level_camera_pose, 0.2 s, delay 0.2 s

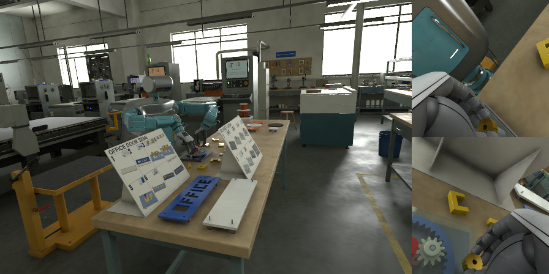R -123 455 1524, 7 100 6, 66 0 -75, 17, tips 15 31 124, 21 64 125, 4 61 124. L -57 453 1682, 2 100 -1, 82 -2 -58, 17, tips 17 -31 124, 21 -63 125, 4 -63 125. Base. Camera 518, -1 23 97, 100 6 0
R469614631507600506566500425017t500500500i500500500m500500500 L486613670502600499582498442017t500500500i500500500m500500500 B500500500

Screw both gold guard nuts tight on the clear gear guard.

R469614631506600506587497451021t500498500i500501500m500502500 L485613670502600499596498473021t500502500i500498500m500497500
